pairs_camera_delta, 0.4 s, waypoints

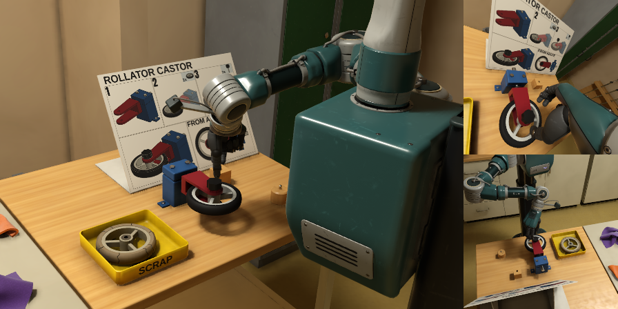R -31 23 1246, -6 90 44, 5 -44 90, 51, tips 14 15 124, 25 81 125, 5 81 125, -10 42 59, -22 40 54. Base. Camera 1538, 5 -90 -44

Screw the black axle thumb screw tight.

position x=+48 y=-58 z=+3 rotation rx=-0.1 ry=+0.1 rz=-0.1 grip=+22 thumb thumb_x=+1 thumb_y=-11 thumb_z=+0 index index_x=-1 index_y=+10 index_z=+0 middle middle_x=+1 middle_y=+11 middle_z=+0 ring ring_x=+0 ring_y=-1 ring_z=+5 little little_x=+0 little_y=+0 little_z=+4 | base forward=+0 left=+0 turn_left=-0.1
